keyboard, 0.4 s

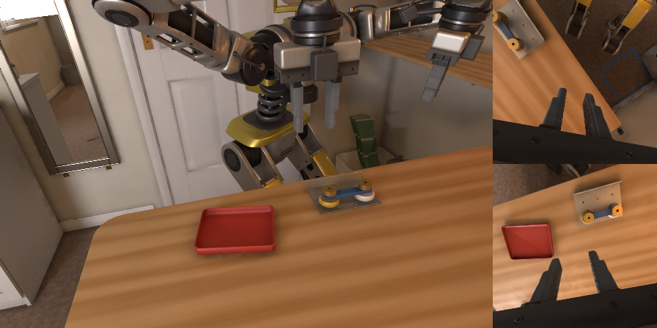R 88 209 471, 0 100 0, 99 0 14, 40. L 337 231 610, -14 98 11, 61 0 80, 25. Base. Camera 1189, -5 51 86, 100 9 0

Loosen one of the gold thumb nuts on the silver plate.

R> d3 f9 w2 e17 L> a13 f9 s2 i4 q7 j6
